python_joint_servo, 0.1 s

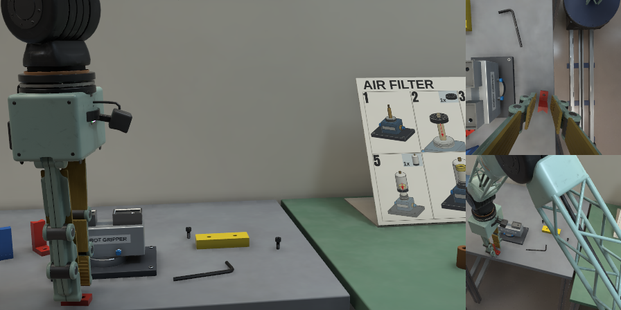R joints 34 48 98 0 35 -23, 699 -456 39, -1 0 -100, 18 98 0, 36. Torso joints 155. Camera 597 257 336, -15 -97 -20, -99 15 0
arm.servo_j([0.596, 0.842, 1.708, -0.008, 0.606, -0.407])
arm.gripper.move(0.036)
torso.move(0.155)

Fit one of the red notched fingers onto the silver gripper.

arm.servo_j([0.598, 0.851, 1.717, -0.002, 0.580, -0.422])
arm.gripper.move(0.000)
